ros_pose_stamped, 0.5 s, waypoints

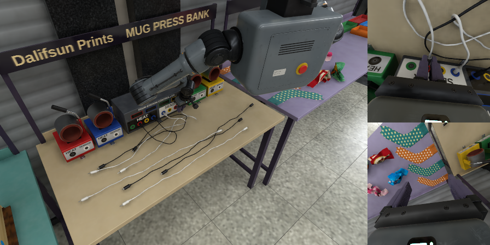R 541 -374 1342, 0 0 -100, 0 100 0, 94. L 378 276 853, 33 12 -93, -34 94 0, 11. Base. Camera -694 587 1730, 71 -22 -66, -30 -95 0
right_pose: {position: {x: 0.5407, y: -0.3740, z: 1.3422}, orientation: {x: 0.000, y: -1.000, z: 0.000, w: 0.000}}
right_gripper: {position: 0.0940}
left_pose: {position: {x: 0.3776, y: 0.2757, z: 0.8531}, orientation: {x: -0.170, y: 0.969, z: 0.032, w: 0.179}}
left_gripper: {position: 0.0107}
base: {forward: 0.0000, left: 0.0000, turn_left: 0.000}

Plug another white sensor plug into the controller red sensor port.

left_pose: {position: {x: 0.3839, y: 0.2787, z: 0.8526}, orientation: {x: -0.175, y: 0.968, z: 0.033, w: 0.178}}
left_gripper: {position: 0.0000}
